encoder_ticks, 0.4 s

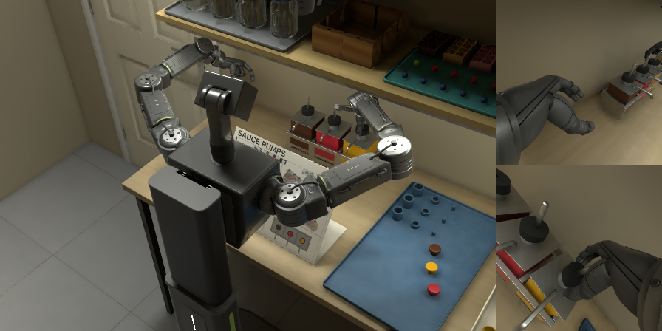R joints 102 35 -101 89 74 -59 47, 625 -115 198, -1 -1 -100, 97 24 -1, 53, tips 13 6 105, 20 72 106, 5 72 106, -9 34 55, -18 33 50. L joints 100 66 -100 67 141 -63 -11, 580 359 243, -16 -62 -76, -97 26 0, 49, tips 13 -8 104, 20 -70 106, 5 -70 106, -8 -34 55, -18 -33 50. Torso joints 734. Base. Camera -767 -805 1391, 56 50 -66, 62 -78 -6
3206,2451,898,3062,2887,1380,2579,53,13,6,105,20,72,106,5,72,106,-9,34,55,-18,33,50,3188,2793,907,2810,3647,1335,1917,49,13,-8,104,20,-70,106,5,-70,106,-8,-34,55,-18,-33,50,734,0,0,2048

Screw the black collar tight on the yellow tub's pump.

3104,2447,1043,2880,3244,1370,1774,54,13,6,105,20,72,106,5,73,106,-9,34,56,-18,33,50,3189,2793,907,2809,3647,1334,1917,49,13,-8,105,20,-70,106,5,-70,105,-8,-34,55,-18,-32,50,733,0,0,2048
